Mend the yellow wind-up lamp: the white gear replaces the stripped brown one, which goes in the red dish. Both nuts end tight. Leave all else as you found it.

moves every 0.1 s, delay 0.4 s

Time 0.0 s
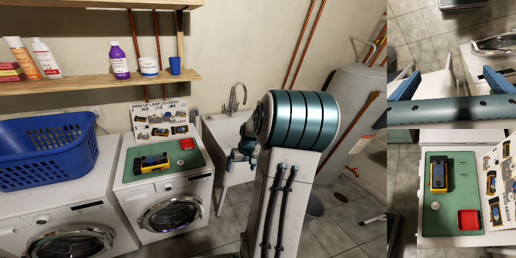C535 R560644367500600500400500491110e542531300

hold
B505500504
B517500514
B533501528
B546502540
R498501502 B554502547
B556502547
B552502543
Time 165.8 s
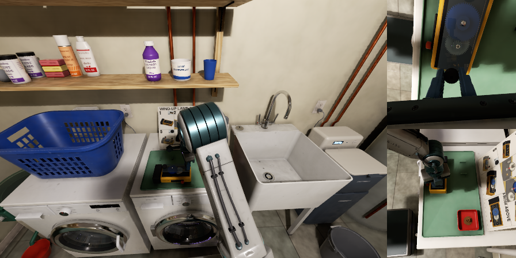C535 R495658384500600500478500598024e508545316

R500499499500537500500
hold
hold
hold
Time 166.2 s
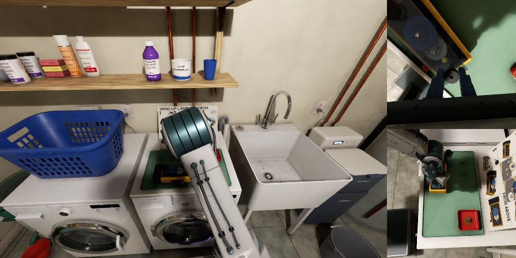C535 R495658385500600500570500572024e498547313

hold
R500499500500492500515
R500499500500481500509
R500500500500464500500
R500500500500450500500
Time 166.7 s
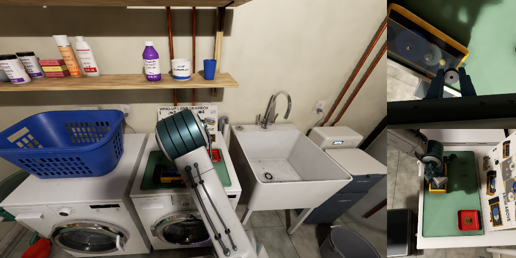C535 R495658384500600500578500562024e497548313

R501500500500442500500
R501500500500441500500
R500500500500441500500
R500499500500441500500
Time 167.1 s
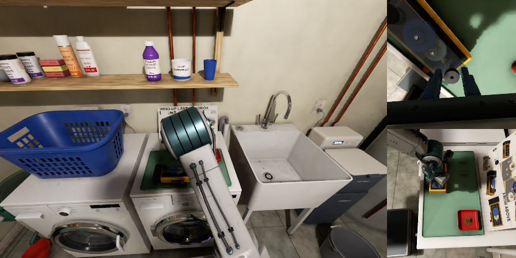C535 R495658385500600500541500591033e501546314

R500500500500441500500
R501500500500441500500
R500500500500440500500
R500499500501441500500
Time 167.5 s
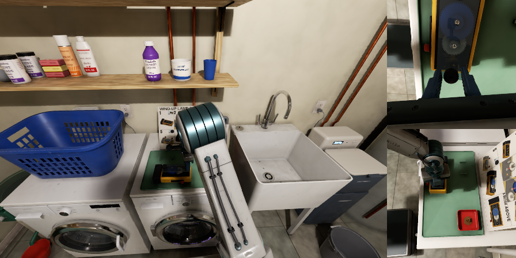C535 R495658385500600500457500591033e509545317

R500500500501441500500
R501500500500441500500
R501500500499441500500
R500500500500441500500
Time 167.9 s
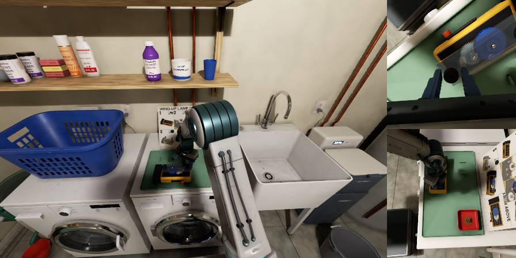C535 R495658385500600500407500536033e514544318

R500500500500441500500
R500500499500441500500
R500500500500441500500
R500500500500441500500
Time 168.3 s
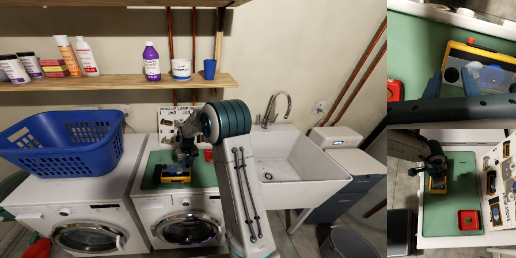C535 R495658385500600500411500454033e521544321

R500500500500441500500
R501500500500440500500
R501500500500440500500
R500500500500441500500
